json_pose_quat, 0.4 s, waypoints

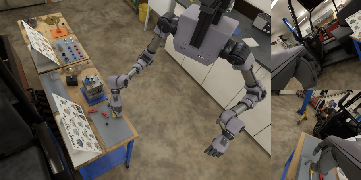R 447 -272 90, 0 0 -100, 71 71 0, 12, tips 15 28 124, 22 65 125, 5 44 74, -11 40 66, -27 38 59. L 435 359 236, 32 -14 -94, -94 9 -34, 0, tips 21 -44 80, 20 -47 125, 5 -44 74, -11 -40 66, -27 -37 60. Base. Camera 1035 166 1256, -55 -30 -78, -57 81 9
{"right": {"position": [0.447, -0.272, 0.090], "rotation": [0.001, -0.382, -0.924, 0.001], "gripper": 0.012, "thumb": [0.015, 0.028, 0.124], "index": [0.022, 0.065, 0.125], "middle": [0.005, 0.044, 0.074], "ring": [-0.011, 0.040, 0.066], "little": [-0.027, 0.038, 0.059]}, "left": {"position": [0.435, 0.359, 0.236], "rotation": [0.075, -0.653, 0.736, -0.163], "gripper": 0.000, "thumb": [0.021, -0.044, 0.080], "index": [0.020, -0.047, 0.125], "middle": [0.005, -0.044, 0.074], "ring": [-0.011, -0.040, 0.066], "little": [-0.027, -0.037, 0.060]}, "base": [0.000, 0.000, 0.000]}

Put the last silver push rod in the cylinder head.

{"right": {"position": [0.446, -0.273, 0.069], "gripper": 0.009, "thumb": [0.015, 0.029, 0.125], "index": [0.022, 0.065, 0.126], "middle": [0.005, 0.044, 0.075], "ring": [-0.011, 0.040, 0.067]}, "left": {"thumb": [0.021, -0.045, 0.081], "index": [0.021, -0.047, 0.125]}}
